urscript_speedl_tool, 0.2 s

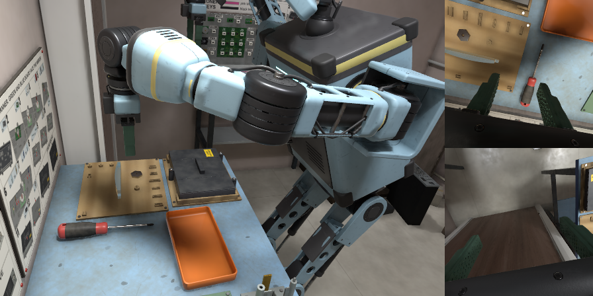R -78 227 1150, 0 100 0, 29 0 -96, 110. L -173 355 633, 1 100 0, 28 0 -96, 54. Base. Camera 1399, 4 48 88, 100 -9 0

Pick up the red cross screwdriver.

speedl(in_tool([0.000, 0.000, 0.000, 0.00, 0.00, 0.00]), a=5) # right
rq_move(0) # right
speedl(in_tool([-0.155, 0.109, 0.142, 0.00, 0.00, 0.00]), a=5) # left
rq_move(130) # left
set_base([0.000, 0.000, 0.00])
